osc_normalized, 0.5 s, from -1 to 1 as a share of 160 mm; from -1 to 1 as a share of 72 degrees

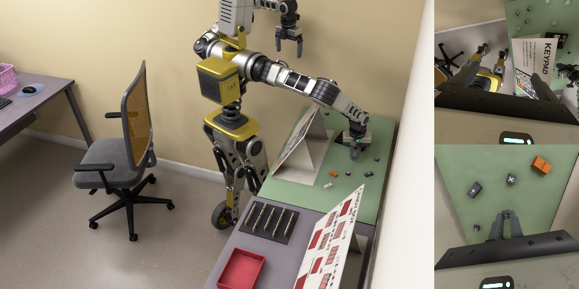R 203 -544 55, 0 0 -100, -58 81 0, 15. L 259 -131 422, 0 0 -100, 0 -100 0, 110. Base. Camera -1010 -1199 1197, 47 64 -61, 74 -66 -12

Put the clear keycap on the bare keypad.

[0.580, 0.222, 0.052, -0.001, 0.005, -0.242, 0.78, 0.000, 0.000, 0.000, 0.000, 0.000, 0.000, -1.00, 0.000, 0.000, 0.000]
